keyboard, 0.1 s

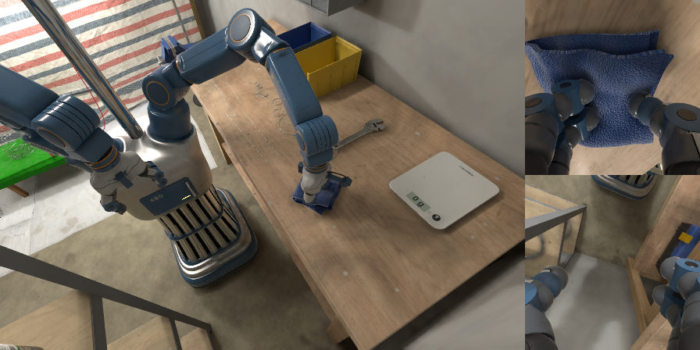R -364 456 322, 0 100 0, 70 0 71, 79, tips 0 -51 116, 15 51 117, -15 50 118. L 62 606 386, 2 100 2, -47 3 -88, 28, tips 0 26 116, 16 -24 117, -14 -24 118. Camera 642, -12 80 59, 99 14 0

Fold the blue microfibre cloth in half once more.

L> a2 w1 q3 z4 middle -1 0 0
